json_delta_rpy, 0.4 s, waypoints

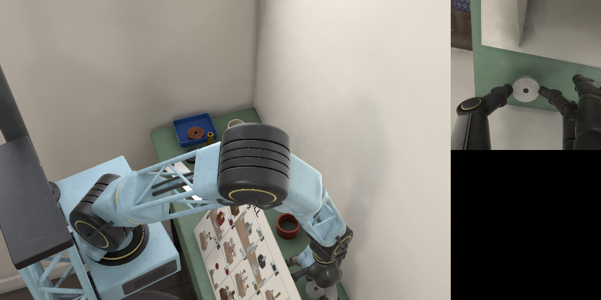R 494 -272 59, 1 0 -100, 6 100 0, 49, tips 0 -37 176, 30 99 175, 0 35 177, -30 101 174. Camera -52 -772 1482, 30 56 -77, 88 -48 -1

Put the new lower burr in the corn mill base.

{"arm": {"position": {"x": 4.7, "y": 16.0, "z": 104.5}, "rotation": {"roll": 0.2, "pitch": -0.1, "yaw": 6.8}, "grip": 0.22, "thumb": {"thumb_x": 0.0, "thumb_y": 21.0, "thumb_z": -5.8}, "index": {"index_x": 0.0, "index_y": -4.4, "index_z": 1.5}, "middle": {"middle_x": 0.0, "middle_y": -27.8, "middle_z": -9.0}, "ring": {"ring_x": 0.0, "ring_y": -4.6, "ring_z": 1.8}}}
